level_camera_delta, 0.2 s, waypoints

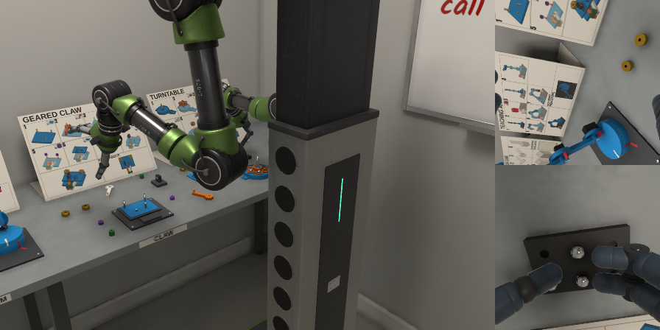R -43 628 1648, 0 100 0, -80 0 -60, 22, tips 0 -20 130, 12 19 131, -12 19 131. L -464 460 1177, -68 56 47, 46 83 -32, 126, tips 0 75 145, 12 -74 147, -12 -74 147. Base. Camera 692, 0 39 92, 100 1 0

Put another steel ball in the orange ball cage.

R496522509500501501499t500501500i500499500m500500500 L500500500 B500500500
